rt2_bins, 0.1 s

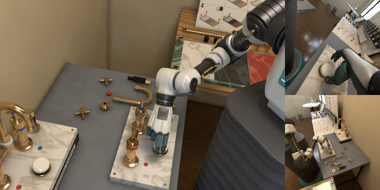R 266 -226 88, 1 1 -100, 62 79 2, 63, tips 15 8 124, 24 85 125, 6 85 125, -10 40 65, -22 39 59. Base. Camera 701 304 938, -39 -62 -69, -88 46 8

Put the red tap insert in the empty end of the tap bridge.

0 128 128 132 128 128 128 88 128 128 128 128 128 128 128 128 128 128 128 128 128 128 128 128 128 128
